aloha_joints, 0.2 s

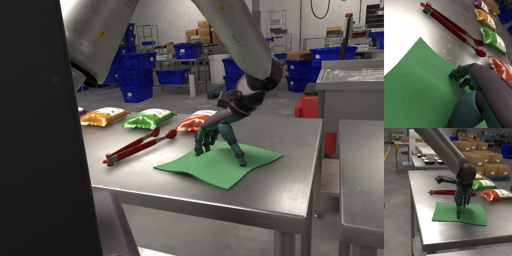R joints 74 39 7 96 42 57 -124, 328 -370 13, 3 1 -100, 89 46 3, 96, tips 15 -24 118, 21 105 123, 4 109 123, -13 99 122, -28 97 106. Torso joints 677. Camera -332 -66 297, 90 -33 -27, -36 -93 -7
[1.293, 0.685, 0.120, 1.677, 0.736, 0.996, -2.156, 1.00, 0.015, -0.024, 0.118, 0.021, 0.105, 0.123, 0.004, 0.109, 0.123, -0.013, 0.099, 0.122, -0.028, 0.097, 0.106, 0.677]

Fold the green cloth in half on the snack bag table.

[1.281, 0.689, 0.108, 1.676, 0.716, 0.988, -2.139, 1.00, 0.015, -0.006, 0.124, 0.022, 0.110, 0.121, 0.004, 0.099, 0.126, -0.013, 0.095, 0.122, -0.028, 0.095, 0.107, 0.677]
